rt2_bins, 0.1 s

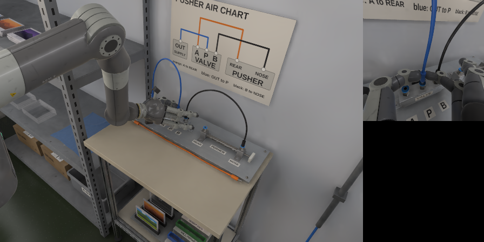R 786 125 89, 96 -13 -25, -14 -99 -1, 6, tips 0 -17 156, 30 94 177, 0 13 159, -30 95 177. Camera 207 -579 752, 50 60 -63, 79 -61 5

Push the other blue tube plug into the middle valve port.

0 128 128 124 128 128 128 255 128 128 128 128 128 128 128 128 128 128 128 128
